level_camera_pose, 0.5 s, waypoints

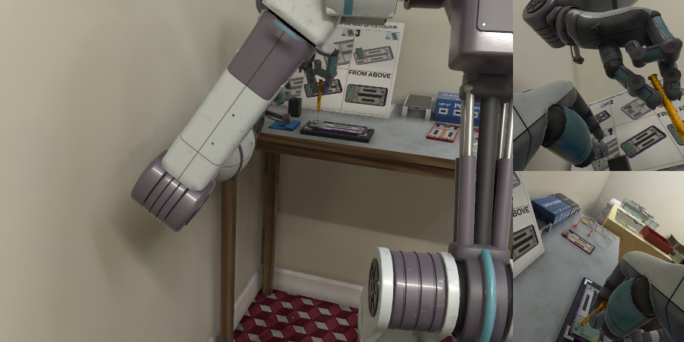R 182 318 1437, 7 100 -1, 92 -7 -39, 0, tips 22 46 153, 25 69 155, 9 56 79. L 97 348 1527, 44 36 82, 4 91 -42, 0, tips 22 -45 154, 25 -71 155, 9 -55 93. Base. Camera 1254, 1 37 93, 100 -3 0
R545579609507600499592493461000t500500500i500500500m500500500 L524587632544536582504591458000t500500500i500500500m500500500 B500500500

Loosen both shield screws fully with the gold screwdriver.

R545580609507600500597493478000t504518494i502483493m500499500 L524587632544536582504591458001i500500501m500499500
